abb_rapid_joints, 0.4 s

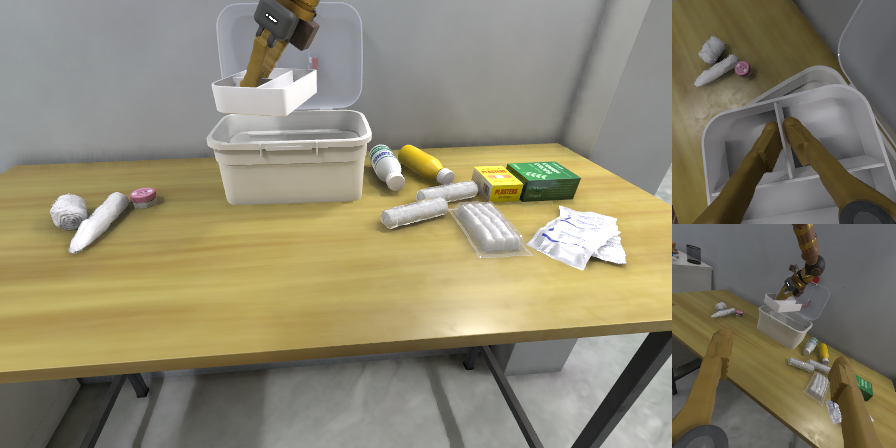R joints 129 24 30 142 123 -51 -28, 348 21 283, 32 94 -15, 95 -31 5, 100. L joints 122 17 -8 68 141 63 120, 505 517 181, -25 49 -84, 89 45 0, 1. Torso joints 370. Head 40 32. Camera 157 58 285, 64 55 -53, 65 -76 -1
T_ROB_R: MoveAbsJ [128.5,24.1,29.7,141.5,123.1,-50.6,-27.6], vmax, fine, tool0;
T_ROB_R: g_MoveTo 100.0;
T_ROB_L: MoveAbsJ [121.5,17.2,-8.2,67.8,140.7,63.0,120.0], vmax, fine, tool0;
T_ROB_L: g_MoveTo 1.3;
Set_torso [370.3];
Set_head [40.2,31.6];

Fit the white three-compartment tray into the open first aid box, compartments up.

T_ROB_R: MoveAbsJ [128.6,24.2,29.7,141.6,123.2,-50.6,-27.6], vmax, fine, tool0;
T_ROB_L: MoveAbsJ [111.0,23.6,-2.1,50.4,141.2,75.1,125.0], vmax, fine, tool0;
T_ROB_L: g_MoveTo 0.0;
